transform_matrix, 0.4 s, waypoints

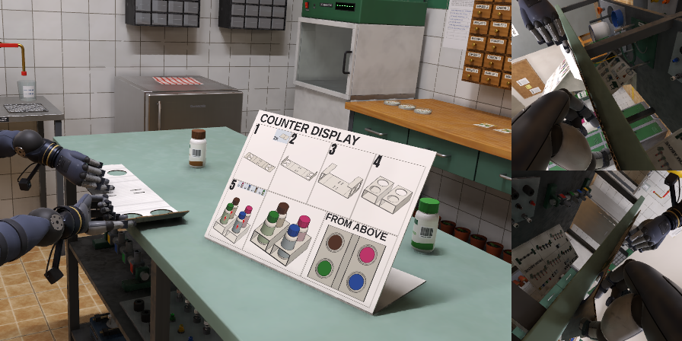R 492 -181 16, 99 3 -10, -4 99 -16, 20, tips 18 22 125, 14 70 125, 6 43 74, -10 40 66, -22 39 60. L 521 85 11, 92 0 -39, 1 100 2, 20, tips 14 -22 124, 14 -71 125, 6 -44 72, -10 -40 65, -21 -39 58. Base. Camera 139 -1373 510, 47 83 -29, 88 -47 6
right matrix: -0.092 -0.045 0.995 0.492 -0.161 0.987 0.030 -0.181 -0.983 -0.157 -0.098 0.016; gripper: 0.020; thumb: 0.018 0.022 0.125; index: 0.014 0.070 0.125; middle: 0.006 0.043 0.074; ring: -0.010 0.040 0.066; little: -0.022 0.039 0.060
left matrix: -0.394 0.005 0.919 0.521 0.020 1.000 0.003 0.085 -0.919 0.020 -0.394 0.011; gripper: 0.020; thumb: 0.014 -0.022 0.124; index: 0.014 -0.071 0.125; middle: 0.006 -0.044 0.072; ring: -0.010 -0.040 0.065; little: -0.021 -0.039 0.058
base: 0.000 0.000 0.000

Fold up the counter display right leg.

right matrix: -0.101 -0.045 0.994 0.492 -0.412 0.911 -0.001 -0.146 -0.905 -0.410 -0.111 0.021; thumb: 0.012 0.023 0.124; index: 0.015 0.073 0.125; little: -0.021 0.039 0.060
left matrix: -0.407 0.000 0.913 0.523 0.026 1.000 0.011 0.086 -0.913 0.028 -0.407 0.004; gripper: 0.019; thumb: 0.015 -0.023 0.124; index: 0.015 -0.070 0.125; ring: -0.010 -0.040 0.064; little: -0.021 -0.039 0.059
